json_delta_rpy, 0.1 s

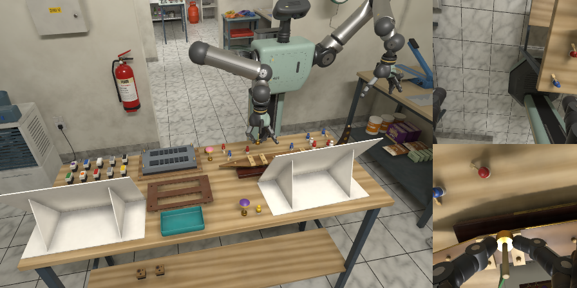R 467 -262 130, 1 -1 -100, 13 99 -1, 15, tips 0 -17 144, 23 87 141, 0 16 146, -23 84 143. L 418 343 266, 0 0 -100, 0 -100 0, 126, tips 0 76 145, 23 -102 129, 0 -74 147, -23 -102 129. Base. Camera 1442 -633 850, -80 15 -58, 20 98 -3

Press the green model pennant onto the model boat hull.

{"right": {"position": {"x": 2.7, "y": -6.8, "z": 1.1}, "rotation": {"roll": -0.2, "pitch": -0.2, "yaw": -4.2}, "grip": 0.00}}
